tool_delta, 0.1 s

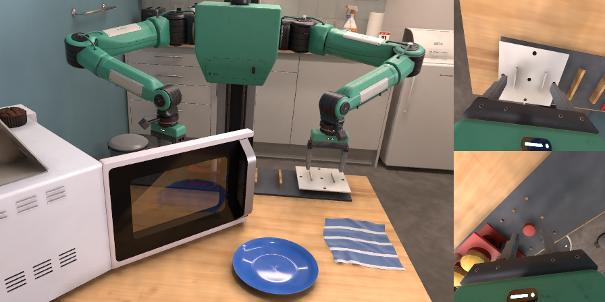R -169 569 1211, 1 100 1, -83 0 56, 48. L 338 558 1163, -1 100 -1, -100 -1 8, 94. Base. Camera 634, 2 41 91, 100 -4 0

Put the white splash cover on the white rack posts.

R500500508500500500500 L498501504 B500500500
